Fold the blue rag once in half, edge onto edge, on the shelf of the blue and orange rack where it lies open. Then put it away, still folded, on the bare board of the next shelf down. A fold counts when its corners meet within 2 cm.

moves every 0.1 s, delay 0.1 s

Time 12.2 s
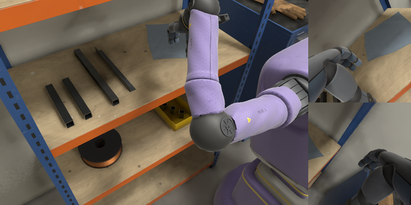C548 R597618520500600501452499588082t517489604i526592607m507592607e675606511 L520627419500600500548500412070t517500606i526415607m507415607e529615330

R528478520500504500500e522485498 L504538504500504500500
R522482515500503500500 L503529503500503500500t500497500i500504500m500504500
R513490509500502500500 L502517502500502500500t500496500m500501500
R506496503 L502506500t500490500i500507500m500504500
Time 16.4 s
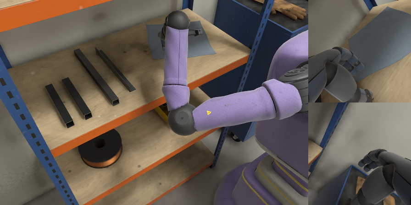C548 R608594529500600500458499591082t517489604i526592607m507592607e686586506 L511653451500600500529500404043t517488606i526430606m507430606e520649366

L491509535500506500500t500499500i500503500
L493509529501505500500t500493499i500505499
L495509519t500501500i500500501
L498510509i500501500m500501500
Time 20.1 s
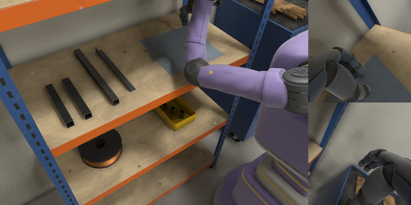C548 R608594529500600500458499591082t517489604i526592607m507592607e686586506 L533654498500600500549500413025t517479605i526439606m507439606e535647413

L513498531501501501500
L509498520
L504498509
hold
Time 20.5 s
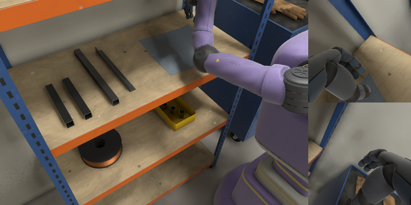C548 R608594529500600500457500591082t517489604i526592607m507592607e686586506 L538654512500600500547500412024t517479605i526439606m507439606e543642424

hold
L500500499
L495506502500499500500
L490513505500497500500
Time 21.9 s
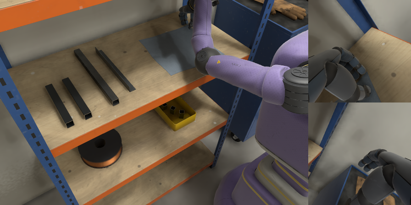C548 R608594529500600500458499591082t517489604i526592607m507592607e686586506 L534664516500600500551500414025t517480605i526440606m507440606e545645425

hold
Li500505500m500505500
Lt501496500i500505500m500505500
Lt501496500i500505500m500505500
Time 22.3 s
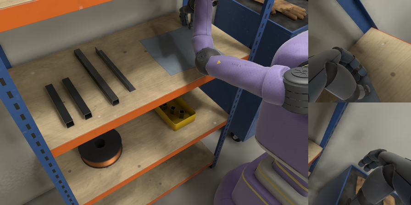C548 R608594529500600500458499591082t517489604i526592607m507592607e686586506 L534664515500600500551500414018t516478605i526445606m507445606e545645424

Lt500495500i500505500m500505500
Lt500495500i500505500m500505500
Lt500494500i500505500m500505500
Lt501493500i500505500m500505500
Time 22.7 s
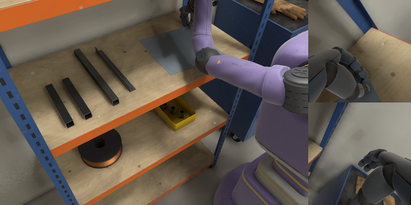C548 R608594529500600500458500591082t517489604i526592607m507592607e686586506 L534664515500600500551500414010t516476606i526450607m507450607e545645424

L499503499t501493500i500505500m500505500
Lt501492499i500505500m500505500
Lt500491499i500505500m500505500
Lt500491499
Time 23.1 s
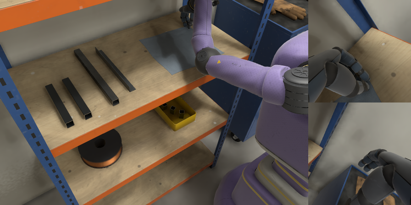C548 R608594529500600500457499591082t517489604i526592607m507592607e686586506 L534663515500600500551500414000t516472607i526457607m507457607e545645425

Lt500494499i500501500m500501500
Lt502483494i500509495m500506497
Lt503472488i500517490m500510495
L500502498t505465482i500521486m500513493
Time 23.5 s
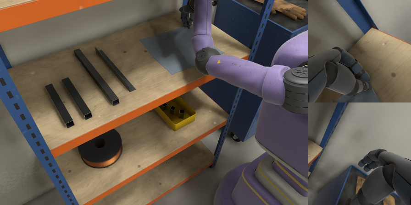C548 R608594529500600500458500591082t517489604i526592607m507592607e686586506 L534663516500600500551500414000t516471607i526458607m507458607e545645425

L502495496
L503486493
L505476489
L507472485501501500500t504473485
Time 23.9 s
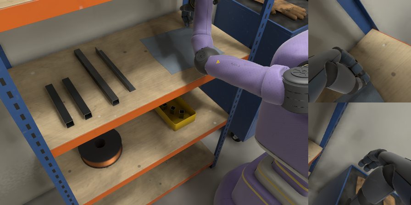C548 R608595529500600500457500591082t517489604i526592607m507592607e686586506 L535660514500600500551500414000t517463605i526461606m507461606e544644424

L510470478500504500500e489492491
L513468472500507500500
L514466468500507500500
L515468467500508500500t500499500i500497500m500496500
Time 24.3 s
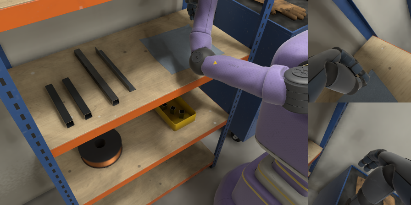C548 R608594529500600500457499591082t517489604i526592607m507592607e686586506 L540647504499600501545501411000t517463605i526461606m507461606e540642420

L518475464499510500500
L521487462499511499500t500497499i500499498m500498499
L522506464500511499500t501490496i500506496m500502498
L521521469500511500500t500492497i500505497m500502499
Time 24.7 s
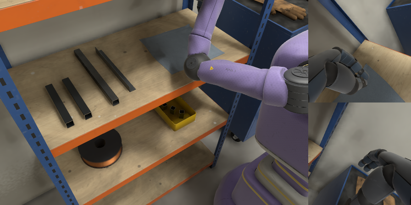C548 R608594529500600500457500591082t517489604i526592607m507592607e686586506 L548639489499600501532501405000t517464605i526457606m507457606e535642414

L518523476499510500500t500499499i500501500m500499500
L513517483499507499500
L507508491i500501500
L503502497500501500500i500501500
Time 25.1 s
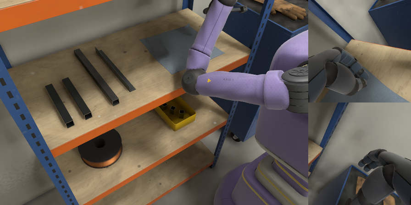C548 R608594529500600500457500591082t517489604i526592607m507592607e686586506 L554648480500600501520501402000t517464605i526457606m507457606e533651406

hold
Lt499499500
hold
hold
Lm500499500
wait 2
L497500507500498500500t500499499i500499500
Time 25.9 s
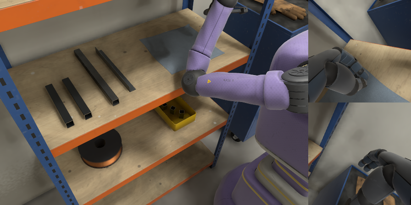C548 R608594529500600500457500591082t517489604i526592607m507592607e686586506 L555648480500600500519500402000t517465605i526457606m507457606e533652406

L492502516500495500500t500503500i500496501m500495501
L487504526500492500500t499508500i500491501m500491501
L484504533500490500500t499509501i500491501m500491501
L482505537500488500500t500509501i500491500m500491500
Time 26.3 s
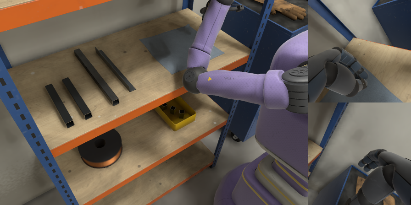C548 R608594529500600500458499591082t517489604i526592607m507592607e686586506 L551650487500600500526500403000t516467605i526452607m507452607e534651409

L481506537500488500500
L481506537501488501500t500506500i500494500m500494500
L482505536501489501500t500505500m500495500
L486503528501491501500t501504500i500497500
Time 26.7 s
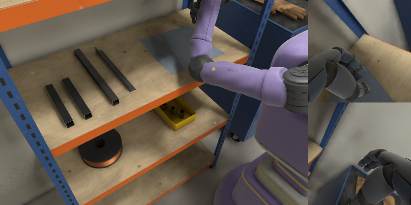C548 R608594529500600500458500591082t517489604i526592607m507592607e686586506 L542653503500600500543500410018t516476606i526443607m507443607e540646418

L490502519501494501500t501502500
L495500509
L499499502500499500500
hold
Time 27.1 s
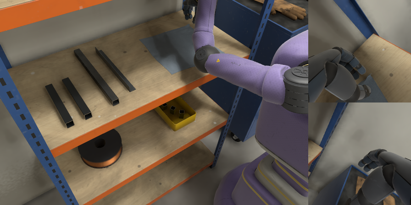C548 R608594529500600500457500591082t517489604i526592607m507592607e686586506 L538654512500600500551500414024t517479605i526440607m507440607e544643424

hold
L496506502t500502500i500498499m500498499
L491513505t500503500
L492516505t500502500i500498500m500498500
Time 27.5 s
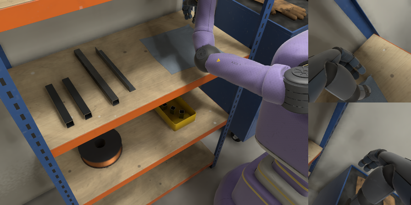C548 R608594529500600500458499591082t517489604i526592607m507592607e686586506 L537655513500600500552500414025t517480605i526439607m507439607e544642425

L495515503
L498514501
L500512499
L501506499
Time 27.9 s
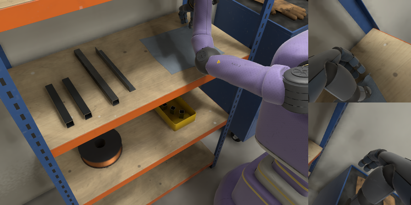C548 R608594529500600500458500591082t517489604i526592607m507592607e686586506 L534663515500600500552500414029t517482605i526437607m507437607e545645424

hold
hold
hold
Lt500495500i500505500m500505500
hold
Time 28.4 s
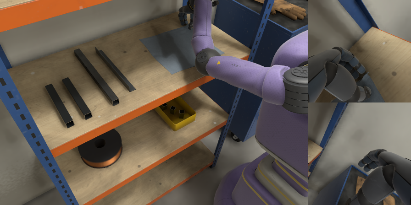C548 R608594529500600500457500591082t517489604i526592607m507592607e686586506 L534664515500600500552500414029t517482605i526438607m507438607e545646424

Li500505500m500505500
Lt500496500i500505500m500505500
Lt501496500i500505500m500505500
Lt501496500i500505500m500505500
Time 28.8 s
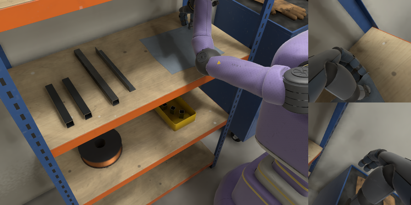C548 R608594529500600500457500591082t517489604i526592607m507592607e686586506 L534664515500600500551500414020t516479606i526443607m507443607e545646424

Lt501495500i500505500m500505500
Lt500495500i500505500m500505500
Lt500494500i500505500m500505500
Lt500494500i500505500m500505500
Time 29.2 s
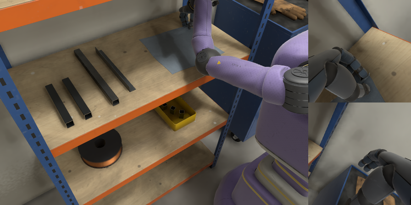C548 R608594529500600500457500591082t517489604i526592607m507592607e686586506 L534664515500600500551500414011t516476606i526450607m507450607e545645424

Lt501493500i500505500m500505500
Lt501492500i500506500m500506500
Lt501492499i500506500m500506500
Lt501490499
